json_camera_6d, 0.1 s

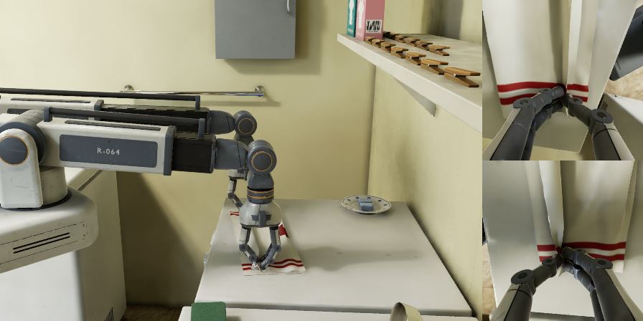R 42 227 1184, 0 96 29, 100 -3 8, 0, tips 0 -7 146, 12 7 147, -12 6 147. L 8 133 1501, 0 96 28, -100 2 -9, 0, tips 0 6 147, 12 -7 148, -12 -6 147. Camera 575, -1 -96 -28
{"right": {"position": [0.042, 0.227, 1.184], "rotation": [-0.087, -0.284, 0.955, 0.996, -0.027, 0.082], "gripper": 0.000, "thumb": [0.000, -0.007, 0.146], "index": [0.012, 0.007, 0.147], "middle": [-0.012, 0.006, 0.147]}, "left": {"position": [0.008, 0.133, 1.501], "rotation": [0.093, 0.279, -0.956, -0.996, 0.025, -0.089], "gripper": 0.000, "thumb": [0.000, 0.006, 0.147], "index": [0.012, -0.007, 0.148], "middle": [-0.012, -0.006, 0.147]}}

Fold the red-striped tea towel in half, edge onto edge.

{"right": {"position": [0.036, 0.226, 1.183], "rotation": [-0.087, -0.284, 0.955, 0.996, -0.027, 0.082], "gripper": 0.000, "thumb": [0.000, -0.009, 0.145], "index": [0.012, 0.010, 0.146], "middle": [-0.012, 0.009, 0.146]}, "left": {"position": [0.002, 0.133, 1.501], "rotation": [0.093, 0.280, -0.956, -0.996, 0.025, -0.090], "gripper": 0.000, "thumb": [0.000, 0.009, 0.145], "index": [0.012, -0.010, 0.147], "middle": [-0.012, -0.009, 0.146]}}
